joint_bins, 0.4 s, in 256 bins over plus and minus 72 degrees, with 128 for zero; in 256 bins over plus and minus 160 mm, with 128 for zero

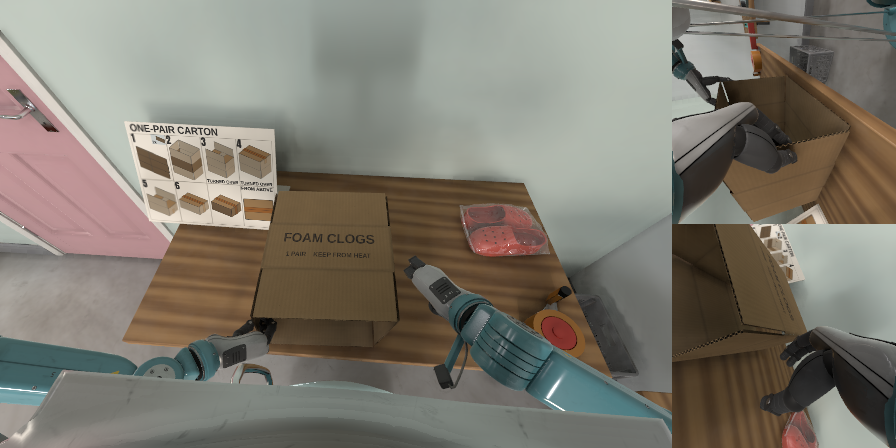R joints 1 46 -49 136 -12 -62 31, 331 -158 987, 34 -15 -93, 80 57 20, 62, tips 15 8 125, 21 86 125, 4 85 125. L joints 35 61 -110 121 -59 -41 39, 270 184 906, 76 7 -64, -6 100 4, 0, tips 15 -39 124, 21 -50 125, 7 -52 125. Torso joints 468. Base. Head 4 54. Camera 99 5 1516, 59 4 -81, 7 -100 0

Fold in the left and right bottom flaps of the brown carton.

114 143 122 133 105 148 123 166 128 128 128 128 128 128 128 128 128 128 128 128 128 128 128 128 0 128 128 128 128 128 128 128 128 128 128 128 128 128 128 128
